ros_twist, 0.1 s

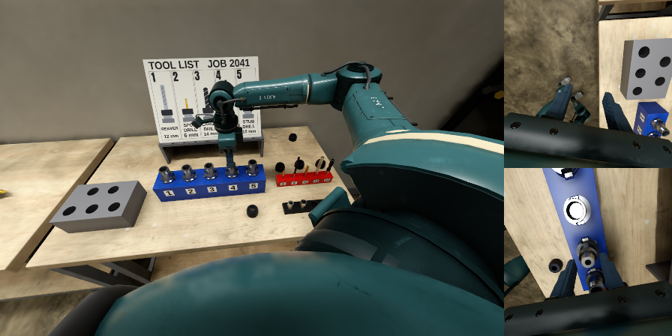R 455 -264 953, 0 0 -100, 83 -56 0, 38. L 493 266 1052, 0 0 -100, 64 -77 0, 50. Base. Head -40 46. Camera 91 -52 1337, 53 -45 -72, -64 -76 0

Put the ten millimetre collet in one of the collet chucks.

right_twist: {linear: {x: -0.066, y: -0.016, z: 0.070}, angular: {x: 0.00, y: 0.00, z: 0.00}}
right_gripper: {position: 0.038}
left_twist: {linear: {x: 0.000, y: 0.000, z: 0.000}, angular: {x: 0.00, y: 0.00, z: 0.00}}
left_gripper: {position: 0.050}
cmd_vel: {linear: {x: 0.000, y: 0.000}, angular: {z: 0.00}}
head: {pan: 0.00, tilt: 0.00}
